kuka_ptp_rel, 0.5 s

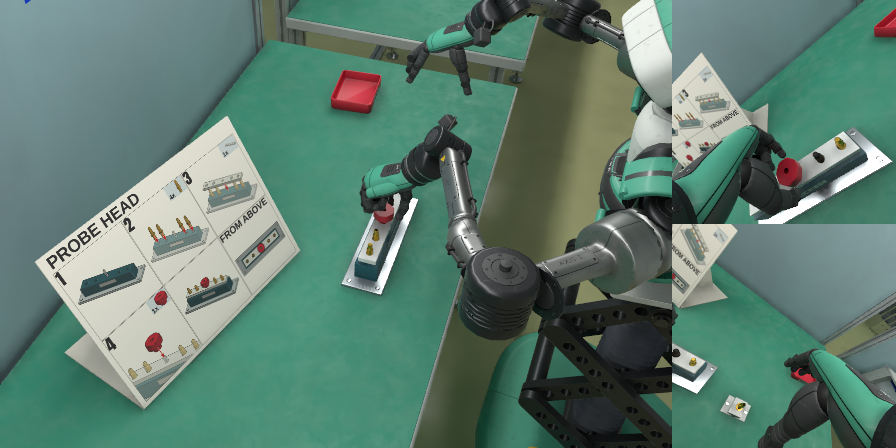R joints 90 42 -57 119 -120 104 -116, 486 -104 220, 0 0 -100, 100 0 0, 96, tips 15 -12 123, 21 106 124, 4 106 125, -13 107 122, -28 104 102. L joints 107 56 -99 124 56 -75 78, 502 149 87, 1 -1 -100, -100 -8 -1, 30, tips 15 -15 125, 14 -78 126, 7 -43 72, -10 -40 63, -22 -40 57. Torso joints 218. Base. Camera 203 1074 1036, 28 -64 -71, -92 -40 0

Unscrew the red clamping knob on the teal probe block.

L: GRIP(21.8)
L: SET_thumb({thumb_x 1.0, thumb_y -6.5, thumb_z 0.0})
L: SET_index({index_x 1.0, index_y 8.7, index_z 0.0})
L: SET_middle({middle_x 0.0, middle_y -0.1, middle_z 0.9})
L: SET_ring({ring_x 0.1, ring_y 1.5, ring_z 2.4})
L: SET_little({little_x 0.4, little_y 0.0, little_z 2.5})
